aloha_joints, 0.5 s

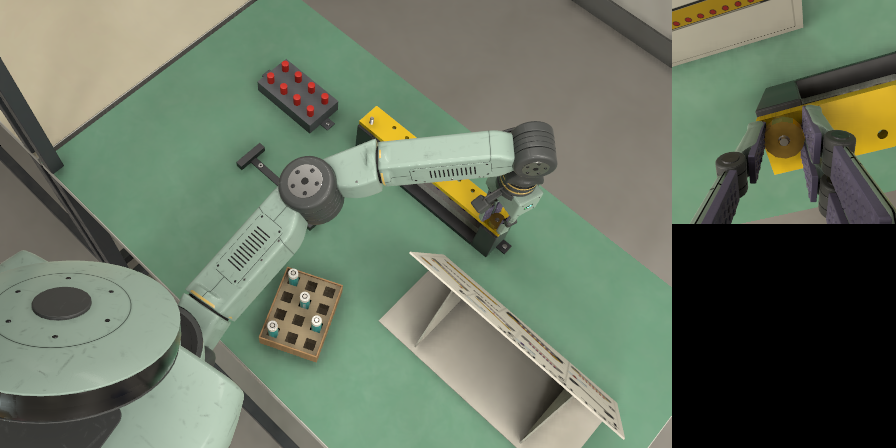R joints 3 104 81 55 83 105 149, 777 -333 124, 0 0 -100, 47 88 0, 27. Torso joints 612. Base. Camera 76 -358 1367, 38 20 -90, 52 -85 3
[0.046, 1.816, 1.421, 0.961, 1.448, 1.832, 2.593, 0.22, 0.612, 0.000, 0.000, 0.000]

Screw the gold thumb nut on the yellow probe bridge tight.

[0.045, 1.833, 1.453, 0.957, 1.418, 1.813, 1.661, 0.35, 0.612, 0.000, 0.000, 0.000]
